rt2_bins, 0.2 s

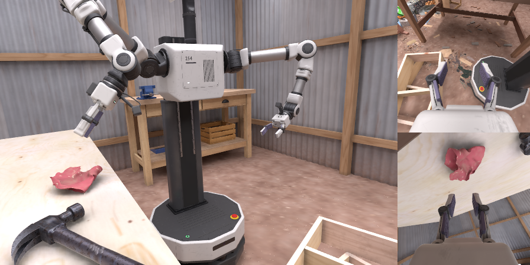R 442 -566 918, 3 -64 -77, 91 -30 28, 38. L 340 252 757, 15 -89 -43, -99 -17 0, 70. Camera 1146 -615 1035, -84 49 -22, 51 86 -6

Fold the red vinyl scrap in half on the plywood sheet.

0 126 129 120 118 105 113 166 128 128 128 128 128 128 69
